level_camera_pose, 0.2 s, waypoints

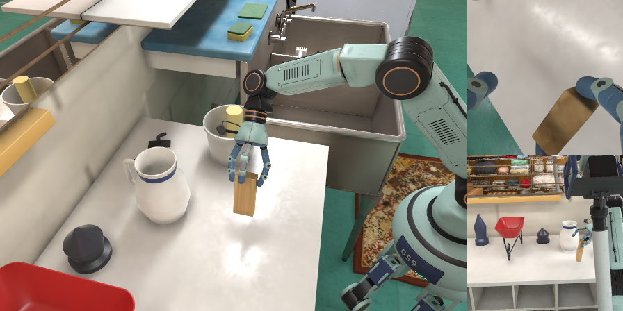R 23 681 624, -18 71 -68, 18 70 69, 76, tips 0 -55 146, 36 20 151, -37 20 151. Camera 832, -1 69 72, 100 1 0
R506670406482571432518570569076t500500500i500500500m500500500

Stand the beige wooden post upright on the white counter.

R504670403493570429507571570061t500499500i495499500m505498499
